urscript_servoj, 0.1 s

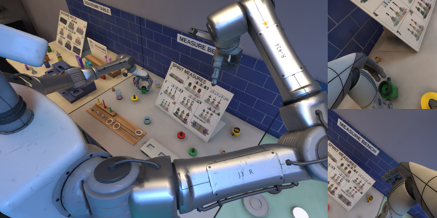R joints 76 63 -36 105 -109 99 -129, 600 -206 500, 0 0 -100, 100 0 0, 104, tips 9 -10 133, 25 112 135, 7 113 135, -11 113 131. L joints 46 37 -32 54 76 -56 -41, 773 345 49, 0 0 -100, -71 70 0, 54, tips 13 -16 134, 26 -86 135, 6 -86 135, -11 -43 71. Torso joints 872. Base. Camera 36 -385 892, 56 42 -72, 61 -80 1
servoj([1.3328, 1.1080, -0.6273, 1.8413, -1.9106, 1.7282, -2.2540]) # right
rq_move(0) # right
set_thumb([0.009, -0.010, 0.133]) # right
set_index([0.025, 0.112, 0.135]) # right
set_middle([0.007, 0.113, 0.135]) # right
set_ring([-0.011, 0.113, 0.131]) # right
servoj([0.7946, 0.6409, -0.5621, 0.9423, 1.3181, -0.9836, -0.7171]) # left
rq_move(122) # left
set_thumb([0.013, -0.016, 0.134]) # left
set_index([0.026, -0.086, 0.135]) # left
set_middle([0.006, -0.086, 0.135]) # left
set_ring([-0.011, -0.043, 0.071]) # left
set_torso([0.872])
set_base([0.000, 0.000, 0.0000])

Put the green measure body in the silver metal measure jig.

rq_move(145) # left
set_thumb([0.014, -0.020, 0.134]) # left
set_index([0.026, -0.081, 0.135]) # left
set_middle([0.006, -0.083, 0.135]) # left
